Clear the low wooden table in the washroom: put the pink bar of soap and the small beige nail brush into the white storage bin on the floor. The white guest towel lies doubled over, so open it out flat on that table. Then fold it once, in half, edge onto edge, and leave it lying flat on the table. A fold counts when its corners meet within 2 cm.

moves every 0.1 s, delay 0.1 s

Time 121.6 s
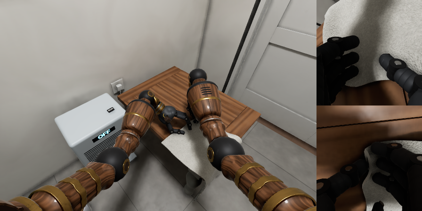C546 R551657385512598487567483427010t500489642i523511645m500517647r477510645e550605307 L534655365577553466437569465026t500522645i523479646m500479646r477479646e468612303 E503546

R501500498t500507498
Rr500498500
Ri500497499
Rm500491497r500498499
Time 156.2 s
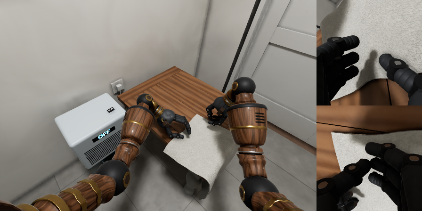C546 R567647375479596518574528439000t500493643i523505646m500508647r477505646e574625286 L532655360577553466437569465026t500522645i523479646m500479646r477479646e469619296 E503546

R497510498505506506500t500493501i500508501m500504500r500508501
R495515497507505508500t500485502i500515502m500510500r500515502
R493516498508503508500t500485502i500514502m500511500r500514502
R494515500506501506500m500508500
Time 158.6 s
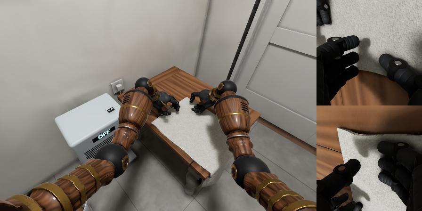C546 R551656409460581543555559441022t500479645i523519647m500519647r477519647e568615299 L519655398557581516431557456026t500522645i523479646m500479646r477479646e467610305 E503546

R478494523504501503500t500497501i500504501m500504501r500505501 L478503526505492508500
R481485520503501503500t500496500i500506500m500506500r500506500 L476502527505491508500
R486475514t500498500i500503500m500503500r500502500 L476502527505491508500t500506502
R494472502t500493500i500506499m500506499r500506499 L475502527505491508500
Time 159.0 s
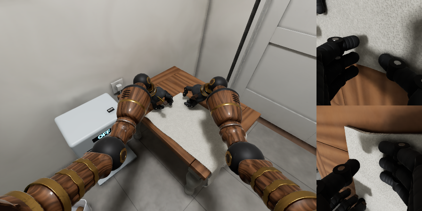C546 R543654418457577547552563443025t500478645i523521647m500521647r477521647e563607306 L511655408546585526430553453025t500522645i523479646m500479646r477479646e466606309 E503546

R502474490499499498500t500497500i500501500m500501500r500501500 L475502527506491507500
R508480476498499497500t500490500i500509500m500509500r500509500 L475502527507491506500
R512483465497500497500t500497500i500502500m500502500r500502500 L474503527507492504500
R514489457495500497500t500490500i500509500m500509500r500509500 L474503526507492503500
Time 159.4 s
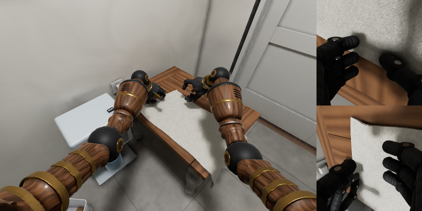C546 R541642417458578547553563443034t500473645i523525647m500525647r477526647e563610304 L500655419533586538431550448026t500522645i523479646m500479646r477479646e463600314 E503546

R514492455495500496500t500490500i500509500m500509500r500509500 L475502525508492502500t500506501
R515496454495499496500 L476502523509493501500
R515499453495499497500 L478503520510493500500
R515501453496500497500 L481503516509494500500t500505501
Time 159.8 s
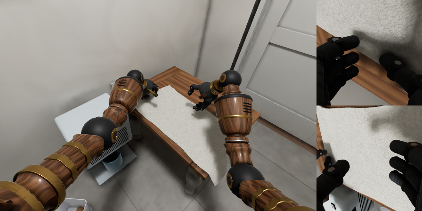C546 R548637396463583542556556439055t500463645i523536647m500536647r477536647e565622292 L489655432524582552435554446026t500523645i523479646m500479646r477479646e459595318 E503546

R515502453496500497500 L485503513508495500500
R516503454496499497500 L488503510508496500500
R516504455496499497500 L491502507506497500500
R516506458496499498500 L495499504503498500500
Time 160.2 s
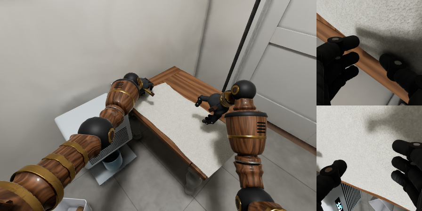C546 R555638375467587538558550436059t500461645i523537647m500538647r477537647e571630279 L482655438520574564439561448026t500523645i523479646m500479646r477479646e457596318 E503546

R515507462 L497494502
R513507470 L498485496
R510507477499500500500 L497477490
R508506485 L495476484t500498499
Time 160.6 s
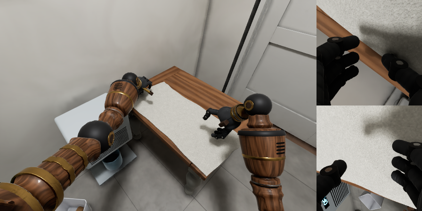C546 R561640358468588535560547435059t500460645i523537647m500538647r477538647e581635265 L480652438519573566440562449030t500526646i523479646m500479646r477479646e457600315 E503546

R506505491 L494477481t500496499
L496485486
hold
R500500500
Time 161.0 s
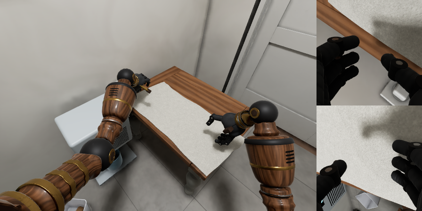C546 R564643354468588534560547435059t500460645i523537647m500538647r477538647e586635260 L478643431519573566440562449028t500524645i523479646m500479646r477479646e457610308 E503546

hold
hold
hold
L513502500498500498500
L528505499496501497500
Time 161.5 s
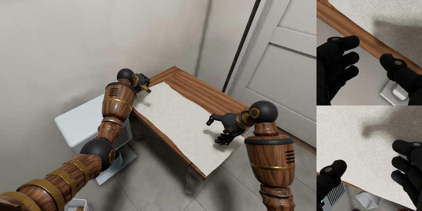C546 R564643354468589534560546435059t500460645i523537647m500538647r477538647e586635260 L478643431519573566440562449027t500523645i523479646m500479646r477479646e457610308 E503546

L540509500497501497500
L546512500
L546515500500501499500
L540516499
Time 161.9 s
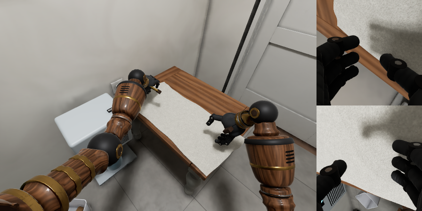C546 R564643354468589534560546435059t500460645i523537647m500538647r477538647e586635260 L491646431522575563442562447027t500523645i523479646m500479646r477479646e464604311 E503546

L527516499501500500500
L515515498
L507511499
L501506500
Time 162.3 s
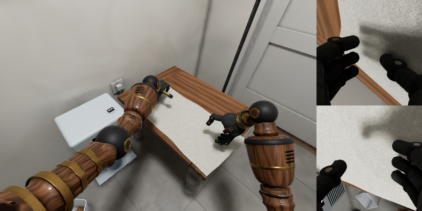C546 R564643354468589534560546435059t500460645i523537647m500538647r477538647e586635260 L507654431523574563442562448027t500523645i523479646m500479646r477479646e470599313 E503546

L497503502
L494502505502500499500
L491501508504499499500
L489501509505499499500t500503501
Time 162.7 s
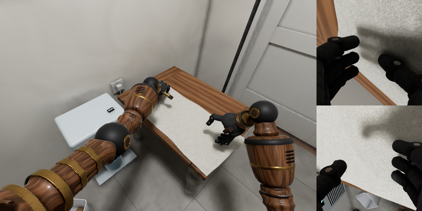C546 R564643354468589534560547435059t500460645i523537647m500538647r477538647e586635261 L507655432523574564442563448024t500521644i523479646m500479646r477479646e469597314 E503546

L490501508506500499500
L492500507505500499500
L494497504501500500500t500504501
L496491501498500501500t500505501
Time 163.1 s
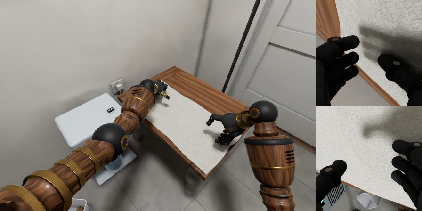C546 R564643354468589534560546435059t500460645i523537647m500538647r477538647e586635260 L503655435524568569444568453024t500520644i523479646m500479646r477479646e467598314 E503546

L496483497495500501500t500504501
L493476493494501501500t500501500
L487473489495501501500t500499500
L483474484497500501500
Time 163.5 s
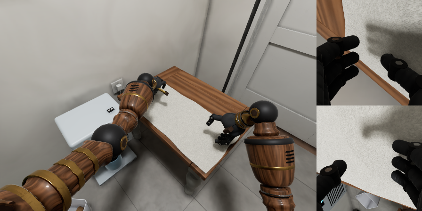C546 R564643354468589534560546435059t500460645i523537647m500538647r477538647e586635260 L500648434523572565443564449028t500524645i523479646m500479646r477479646e466599313 E503546

L480474480498500501500
L475472475498499502500t500499500
L470472471498499503500
L468475469498499504500
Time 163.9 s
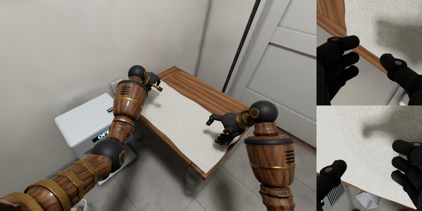C546 R564643354468589534560546435059t500460645i523537647m500538647r477538647e586635260 L491637426521575563442561447027t500523645i523479646m500479646r477479646e465610306 E503546

L467478469497499505500
L466481469496499506500
L466485469496499506500
L468489471496499506500
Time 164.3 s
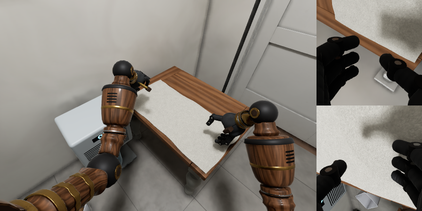C546 R564643354468589534560546435059t500460645i523537647m500538647r477538647e586635260 L479628414516578561439556444026t500523645i523479646m500479646r477479646e461618299 E503546

L472492475496500505500
L478494480
L484497486
L492498494
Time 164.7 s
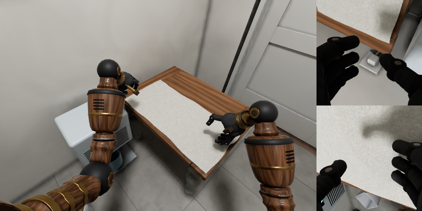C546 R564643354468589534560546435059t500460645i523537647m500538647r477538647e586635260 L465623401510582557435549441026t500523645i523479646m500479646r477479646e455622296 E503546

hold
hold
hold
R499506499 L500500499
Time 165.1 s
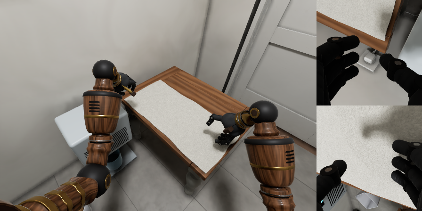C546 R564643354468589534560546435059t500460645i523537647m500538647r477538647e586635260 L462623399510582556435548441026t500523645i523479646m500479646r477479646e453623295 E503546

R499514498501500500500
R498519498
R498520498
R498518498
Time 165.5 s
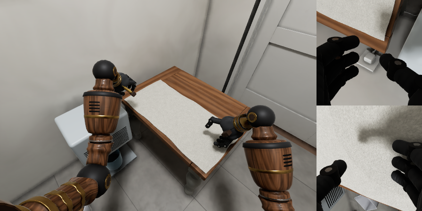C546 R563648353468588535560547435060t500460645i523537647m500538647r477538647e584636257 L463623399510582556435548441026t500523645i523479646m500479646r477479646e453623295 E503546

R499513498
R500507499
R501503498501500501500
R505502495m500501500
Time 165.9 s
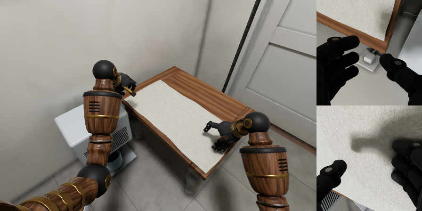C546 R563654353468588535560547435059t500460645i523537647m500537647r477537647e583638254 L463623399510582556435548441026t500523645i523479646m500479646r477479646e453623295 E503546

R508502491
R510501488i500503500m500503500r500503500
R511501487
R510501489i500504500m500504500r500504500
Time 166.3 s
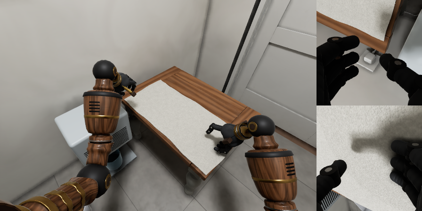C546 R566654350468588536559548435058t500460645i523536647m500536647r477536647e589637250 L463623399510582556435548441026t500523645i523479646m500479646r477479646e454623295 E503546

R508500491500500501500t500497500i500507500m500507500r500507500
R505496494t500489500i500517499m500517499r500518500
R504491496t500483500i500526499m500526499r500526499
R505486495501500500500i500526498m500526498r500526498
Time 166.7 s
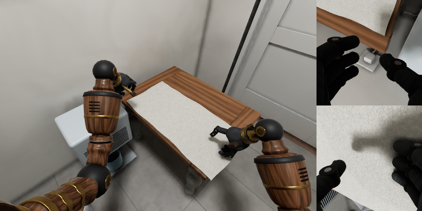C546 R569653346467587536559549435061t500459645i523538647m500538646r477538646e595635246 L463623399510582556435548441026t500523645i523479646m500479646r477479646e453623295 E503546

R509484491i500519497m500520497r500520497
R514488484i500501500m500501500r500504500
R518494480500500501500i500493501m500492501r500493501
R519503479i500491502m500490502r500490502
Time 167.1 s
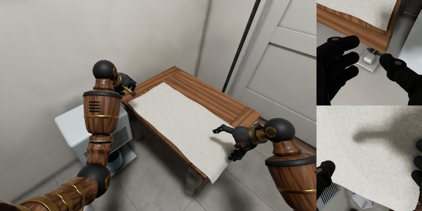C546 R573647342467587537559549436104t500444645i523565645m500566645r477566645e606630243 L463623399510582556435548441026t500523645i523479646m500479646r477479646e453623295 E503546

R516511482i500494501r500492501
R511517488
R506521494
R501523498
